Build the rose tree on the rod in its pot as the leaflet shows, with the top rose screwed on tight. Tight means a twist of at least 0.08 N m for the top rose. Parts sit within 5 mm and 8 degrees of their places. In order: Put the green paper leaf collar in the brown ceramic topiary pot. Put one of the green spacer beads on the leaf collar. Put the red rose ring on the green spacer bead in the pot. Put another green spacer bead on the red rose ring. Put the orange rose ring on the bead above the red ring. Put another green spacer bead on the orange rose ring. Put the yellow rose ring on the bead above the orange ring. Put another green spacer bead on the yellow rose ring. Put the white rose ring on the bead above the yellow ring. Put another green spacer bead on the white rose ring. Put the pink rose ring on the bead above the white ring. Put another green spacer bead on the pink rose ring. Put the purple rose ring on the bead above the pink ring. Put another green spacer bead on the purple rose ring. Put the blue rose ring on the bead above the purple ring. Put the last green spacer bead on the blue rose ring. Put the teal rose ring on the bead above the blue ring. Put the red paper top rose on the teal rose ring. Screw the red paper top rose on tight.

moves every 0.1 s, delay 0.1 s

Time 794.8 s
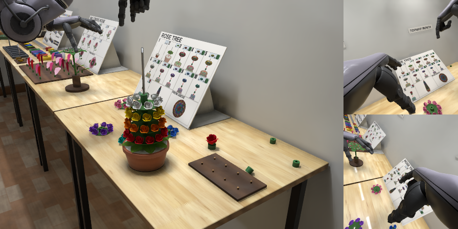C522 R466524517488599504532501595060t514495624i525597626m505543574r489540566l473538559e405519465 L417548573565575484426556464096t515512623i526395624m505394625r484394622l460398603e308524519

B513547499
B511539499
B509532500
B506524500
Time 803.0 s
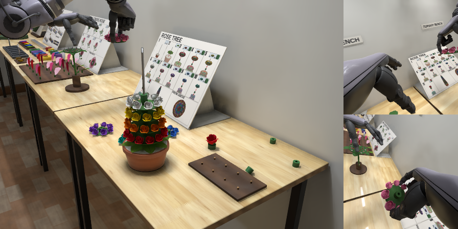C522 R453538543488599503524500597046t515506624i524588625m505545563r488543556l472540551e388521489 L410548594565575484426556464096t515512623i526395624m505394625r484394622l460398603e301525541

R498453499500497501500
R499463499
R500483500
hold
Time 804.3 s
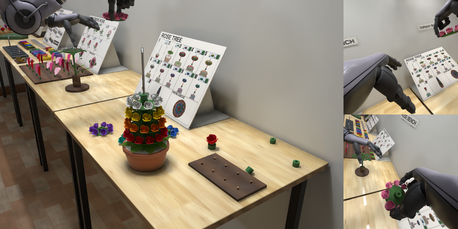C522 R457523529487599502521500598046t515506624i524588625m505545563r488543556l472540551e399518477 L415548581564575484426556464096t515512623i526395624m505394625r484394622l460398603e306525526

B486445499
B485442499
B484437499
B483435499
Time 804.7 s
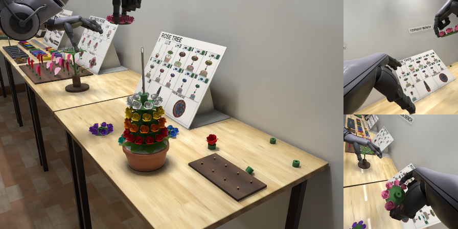C522 R467523501487599502522500598046t515506624i524588625m505545563r488543556l472540551e408518451 L425548553564575484426556464096t515512623i526395624m505394625r484394622l460398603e315525500

B483435499
B483436499
B484437499
B484438499
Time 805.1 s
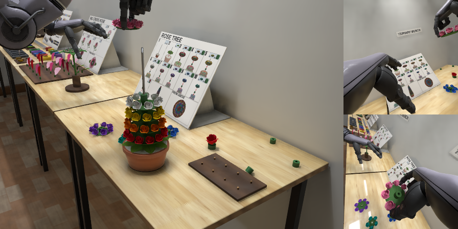C522 R475523476487599502522500598046t515506624i524588625m505545563r488543556l472540551e417518423 L433548528564575483425556464096t515512623i526395624m505394625r484394622l460398603e325524472

B485442499
B487448499
B488454499
B490461499
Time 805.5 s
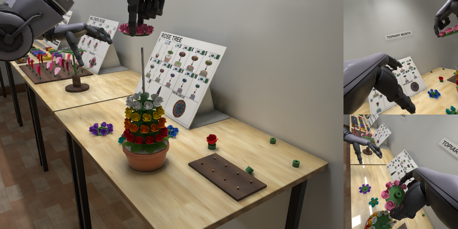C522 R485523449487599502522500598046t515506624i524588625m505545563r488543556l472540551e425518400 L443548501564575483425556464096t515512623i526395624m505394625r484394622l460398603e333524449

B491467499
B494476500
B496485500
hold
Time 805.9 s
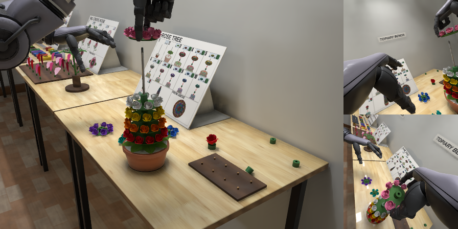C522 R489523437487599502522500597046t515506624i524588625m505545563r488543556l472540551e429518388 L447548489564575483425556465096t515512623i526395624m505394625r484394622l460398603e336524438

hold
hold
hold
hold
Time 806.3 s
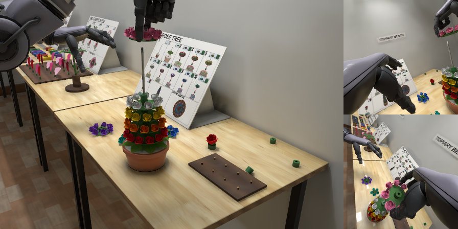C522 R488523438487599503522500597046t515506624i524588625m505545563r488543556l472540551e429518388 L446548490564575483425556465096t515512623i526395624m505394625r484394622l460398603e336524438

hold
hold
B501503500
B502511500
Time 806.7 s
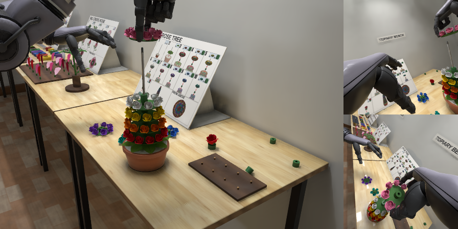C522 R488523438487599502522500597046t515506624i524588625m505545563r488543556l472540551e429518389 L446548490564575483425556465096t515512623i526395624m505394625r484394622l460398603e336524438

B504517500
B504516500
hold
hold
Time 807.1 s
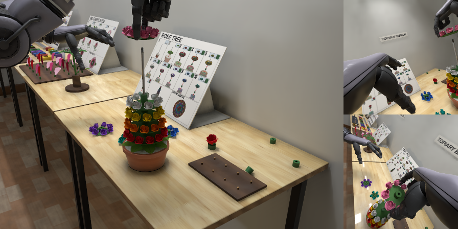C522 R486523444487599503522500597046t515506624i524588625m505545563r488543556l472540551e427518395 L444548496564575483425556465096t515512623i526395624m505394625r484394622l460398603e334525444

hold
hold
hold
hold
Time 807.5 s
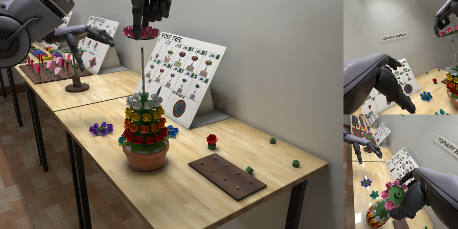C522 R486523443487599503522500597046t515506624i524588625m505545563r488543556l472540551e427518394 L444548495564575483425556465096t515512623i526395624m505394625r484394622l460398603e334524444

hold
R500505499499500497500
R501509498498500495500
R500510498
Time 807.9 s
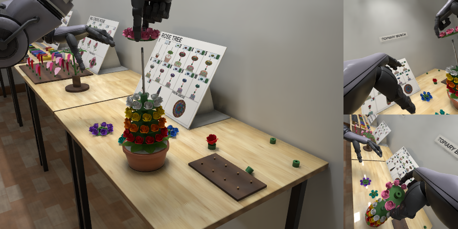C522 R487525443491600501522501597046t515506624i524588625m505545563r488543556l472540551e425519395 L444548495564575483425556465096t515512623i526395624m505394625r484394622l460398603e334525444

R500509500
R500505500500500499500
hold
R500500500
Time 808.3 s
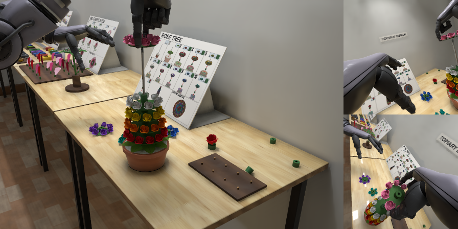C522 R487527443493600501522501597046t515506624i524588625m505545563r488543556l472540551e423519394 L444548495564575483425556465096t515512623i526395624m505394625r484394622l460398603e334524444

R500500500
hold
R500501500
R500502500
R500502500
R500502500
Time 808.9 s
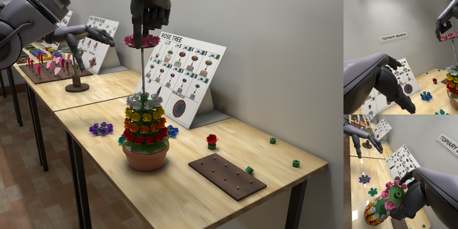C522 R487528443493600501522501597046t515506624i524588625m505545563r488543556l472540551e423520394 L444548495564575483425556465096t515512623i526395624m505394625r484394622l460398603e334524444

R500503500t500510500
R500504500
R500505500
R500506500
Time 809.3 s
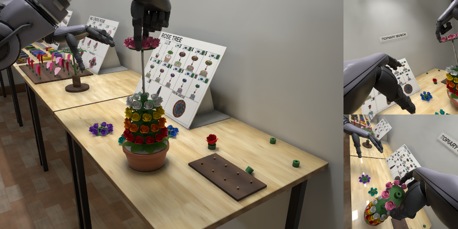C522 R487530443493600501522501597045t514506624i524588625m505545563r488543556l472540551e422520394 L444548495564575483425556465096t515512623i526395624m505394625r484394622l460398603e334524444

R500506500
R500506499
hold
R500501500
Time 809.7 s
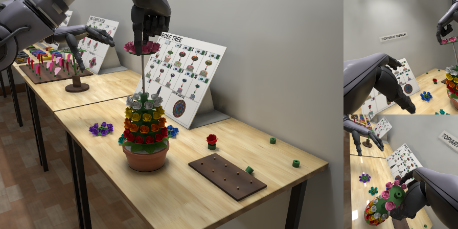C522 R487532442492600501522501597045t514506624i524588625m505545563r488543556l472540551e421520393 L444548495564575483425556465096t515512623i526395624m505394625r484394622l460398603e334525444

hold
hold
R500505500
R499511500t502510500i499491500
R499517500
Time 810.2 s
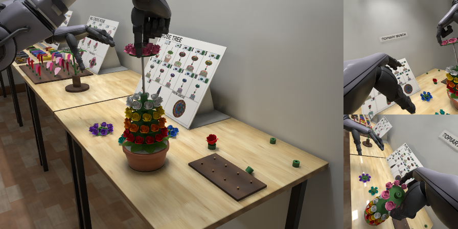C522 R487534443493600501522501597045t514506624i524588625m505545563r488543556l472540551e420521392 L444548495564575483425556465096t515512623i526395624m505394625r484394622l460398603e334525444

R499521500
R501522500
R502520500
R501512500
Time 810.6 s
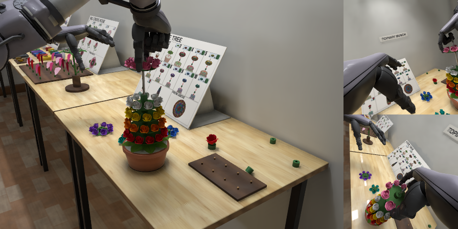C522 R487544443492600501522501597045t515506624i524588625m505545563r488543556l472540551e418522389 L444548495564575483425556465096t515512623i526395624m505394625r484394622l460398603e334524444

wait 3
R500500500t501505500i500496500
Rt499500500i500499500
Rt500499500i500501500
Rt500499500
Rt500499500i500501500
Rt500499500i500501500
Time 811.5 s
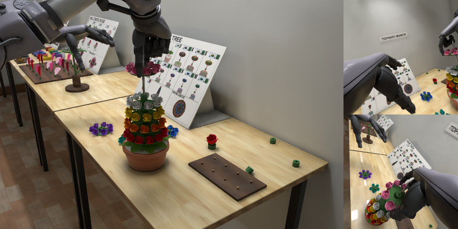C522 R487545443493600501522501597048t514504624i524590625m505545563r488543556l472540551e418522389 L444548495564575483425556465096t515512623i526395624m505394625r484394622l460398603e334524444

Rt500495500i500505500m500500501
Rt501490500i501509500m500499505r500498505l500499504
Ri501509500m500500506r500499505
Rt500496500i500503500m500500506r500500506l500499505
Ri500499500m500500506r500499506l500499504
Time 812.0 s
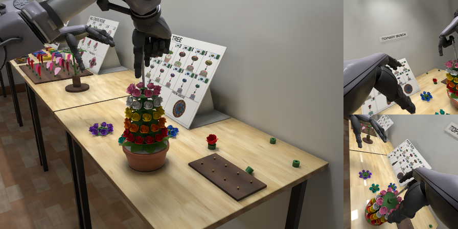C522 R487544443493600501522501597062t515495624i525599626m505544570r488542562l473539556e418522389 L444548495564575483425556465096t515512623i526395624m505394625r484394622l460398603e334524444

Rt500501500m500499505l500499504
Ri500499500
Rr500500501
Rl500500501
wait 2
R505488500t500504500i500496500
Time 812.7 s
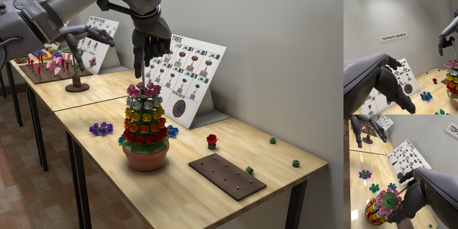C522 R487544443493600501522501597060t515496624i525597626m505543574r489540566l473538559e418522389 L444548495564575483425556465096t515512623i526395624m505394625r484394622l460398603e334524444

R511477500t500508500i499492500
R520474500t500510500i499490500
R525476501500501501500t500511500i499490500
R519481500500504503500t500511500i499490500
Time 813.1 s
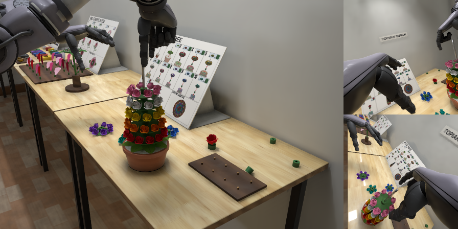C522 R494534443492600501523501597044t515506624i524586626m505543574r489540566l473538559e428519390 L444548495564575483425556465096t515512623i526395624m505394625r484394622l460398603e334524444

R511486500501508506500t500511500i499489500
R503491500502511507500t500511500i499489500
R501492499502513507500t500509500i499489500
R501492499501513508500t500507500i500495500
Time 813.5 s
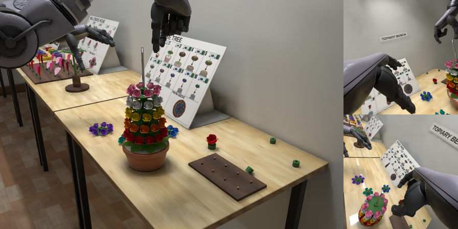C522 R497530443484599504535502594026t515518624i523575626m505543574r489540566l473538559e433518389 L444548495564575483425556465096t515512623i526395624m505394625r484394622l460398603e334524444

R501492499501513508500t500506500i500495500
R501492499502513508500t500504499i499492498l500500499
R501493499502512508500t500499500i500499500l500499500
R501493499502512508500t500501500i500501500
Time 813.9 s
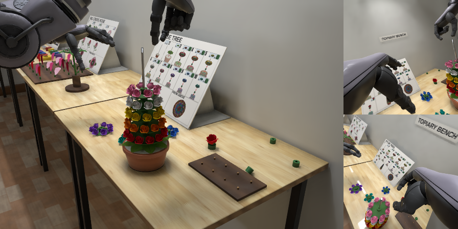C522 R497526443473596511553505585015t515525624i522566625m505543574r489540566l473538559e434518388 L444548495564575483425556465096t515512623i526395624m505394625r484394622l460398603e334525444

R502493500501512508500t501508499i500494499m500500499r500500499l500500499
R501496500500507505500t500501500i500501500m500500501r500500501l500501500
Rt500503500i500498500r500500501
Rt499497501i500504501r500500501l500500501
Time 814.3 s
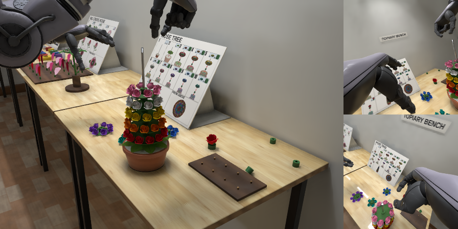C522 R497523443467593516563510577012t516527624i522565625m505543574r489540566l473538559e435517387 L445548495564575483425556465096t515512623i526395624m505394625r484394622l460398603e334525444

Ri500502501
Rt500498500
Ri500501500 B506498500
B516495500
B528491500
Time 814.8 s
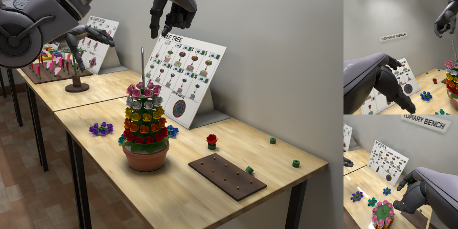C522 R498524443466593516563510577015t515525624i522568626m505543575r489540566l473538560e438517388 L445549496564575483425556465096t515512623i526395624m505394625r484394622l460398603e337524444

B538488500
B547485499
B554483499
B558482499
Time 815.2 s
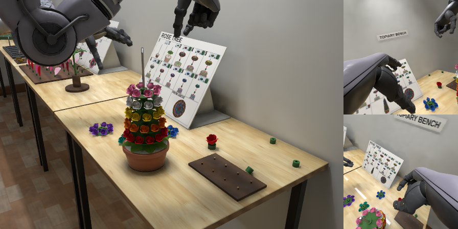C522 R520524449467593516563510577016t515525624i522568625m505543575r489540566l473538560e458517394 L467548502564575483425556465096t515512623i526395624m505394625r484394622l460398603e357524450

B559482500
B561481500
B559482499
B555483499
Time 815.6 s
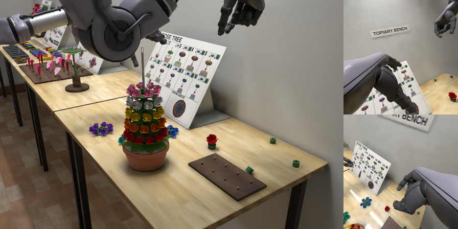C522 R548523456467593516563509577016t515525624i522568625m505543575r489540566l473538560e485517401 L495548509564575483425556465096t515512623i526395624m505394625r484394622l460398603e384524458

B549485500
B541487500
B532490499
B522493499
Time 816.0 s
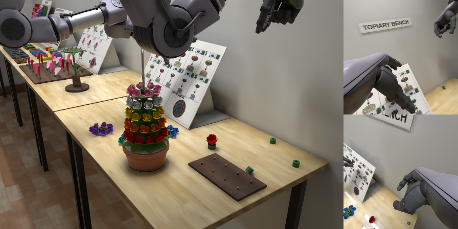C522 R567523461467593516563509577016t515525624i522568625m505543575r489540566l473538560e505517406 L515548514564575483425556465096t515512623i526395624m505394625r484394622l460398603e404525463

B510497500
hold
hold
hold
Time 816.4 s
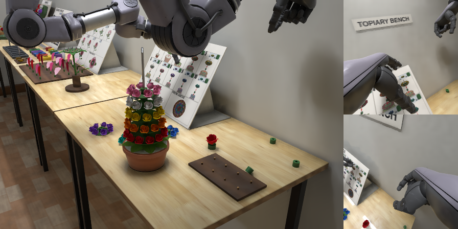C522 R569524462467593516563510577016t515525624i522568625m505543575r489540566l473538560e507517407 L517548515564575483425556465096t515512623i526395624m505394625r484394622l460398603e406525464

hold
hold
hold
R506518492500503500500
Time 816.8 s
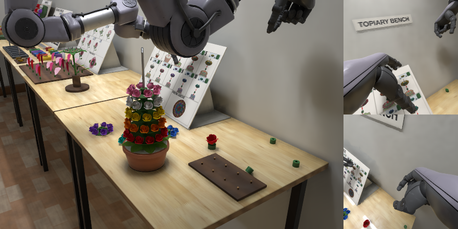C522 R569524462467593516563510577016t515525624i522568625m505543575r489540566l473538560e507517407 L517548515564575483425556465096t515512623i526395624m505394625r484394622l460398603e406524464

R512537484500506500500
R513544480500506500500
R513542481500506500500
R513542483500507499500
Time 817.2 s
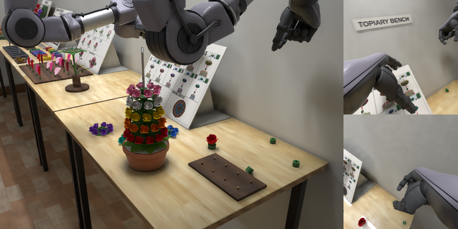C522 R575541455467593518569510571016t515525624i522568625m505543575r489540566l473538560e505520395 L517548515564575483425556465096t515512623i526395624m505394625r484394622l460398603e406525464

R512542484500507499500
R511542484500507499500
R512542484500507499500
R513543484500507500500
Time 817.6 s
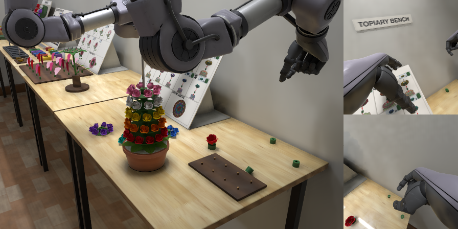C522 R580557448470593521576510565016t515525624i522568625m505543575r489540566l473538560e503521389 L517548515564575483425556465096t515512623i526395624m505394625r484394622l460398603e406525464

R513542484500507500500
R513543483500507499500
R513546483500507499500
R512545484500506499500
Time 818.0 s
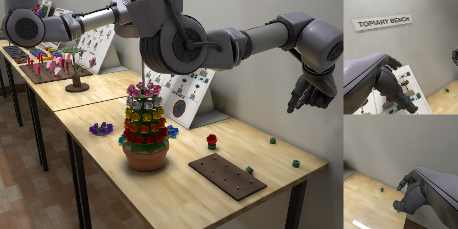C522 R586579441472593525582510556016t515525624i522568625m505543575r489540566l473538560e505521386 L517548515564575483425556465096t515512623i526395624m505394625r484394622l460398603e406524464

R510544485500506499500
R505541491
R501537497
R500528502
